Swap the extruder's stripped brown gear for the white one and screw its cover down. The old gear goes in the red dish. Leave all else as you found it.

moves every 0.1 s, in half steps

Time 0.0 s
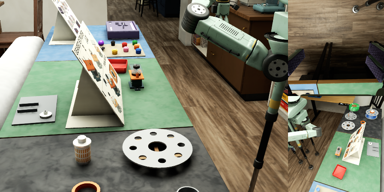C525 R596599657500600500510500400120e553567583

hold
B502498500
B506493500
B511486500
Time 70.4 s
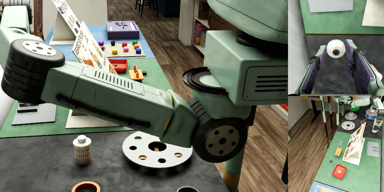C525 R417603473499600501599501513038e451552390

R531472399
R538478399
R545482398
R551486404
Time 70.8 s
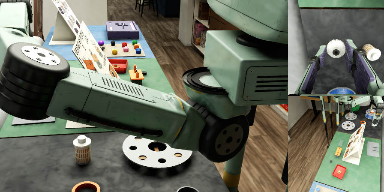C525 R425598452499600501599501513038e458549368

R558490409
R562494418
R554498439
R544500461
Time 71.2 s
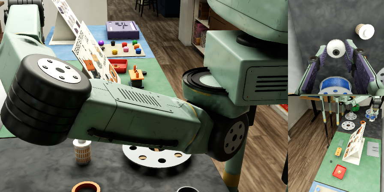C525 R437596435499600500599501513038e469548351

R523500481
hold
hold
hold
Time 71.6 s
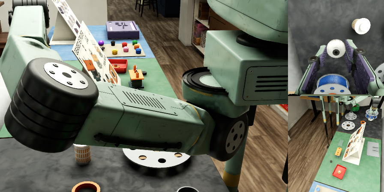C525 R440596432500600500599500513038e470548348

hold
hold
B497498500
B491492500
B482485500
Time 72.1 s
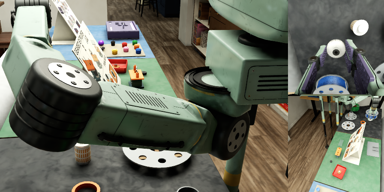C525 R441597434500600500599500513038e472548350

B472477500
B463471500
B457466500
B454463500
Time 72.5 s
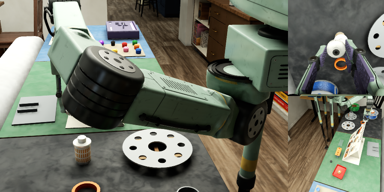C525 R457596449500600500599500513038e485548363

B452461500
R501500502 B453462500
B456463500
B459467500
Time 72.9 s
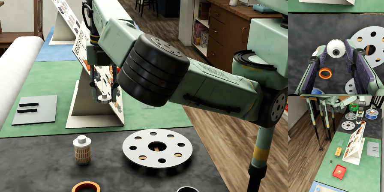C525 R476596467500600500599500513038e504548381

B465472500
B474479500
B484486500
B493494500
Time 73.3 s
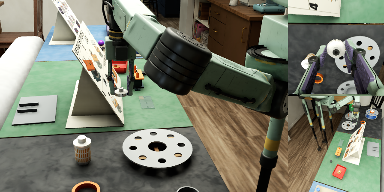C525 R485596476500600500599500513038e515548392

B498497500
B500496500
B498491500
B497486500
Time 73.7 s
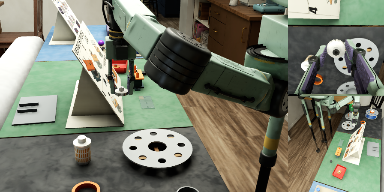C525 R485597479500600500599500513038e515548394

B496482500
B495478500
B494474500
B494471500
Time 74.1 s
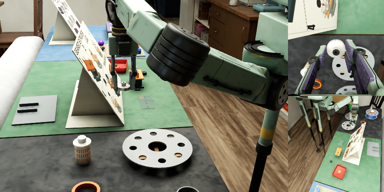C525 R486596489500600500599500513038e516548403

B494469500
B493466500
B492463500
B492461500
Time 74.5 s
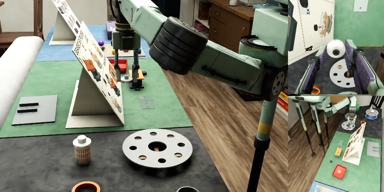C525 R488596504500600500599500513038e518548418

B491459500
B491458500
B491456500
B491455500
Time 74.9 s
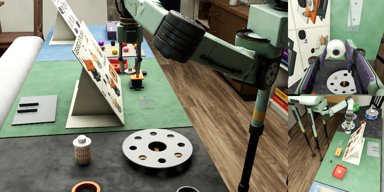C525 R490596523500600500599500513038e520548436

B491456500
B491456500
B491455500
B491457500
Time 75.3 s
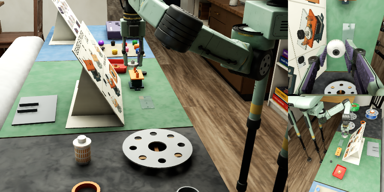C525 R492596543500600500599500513038e522548456

B491458500
B492459500
B492461500
B493464500
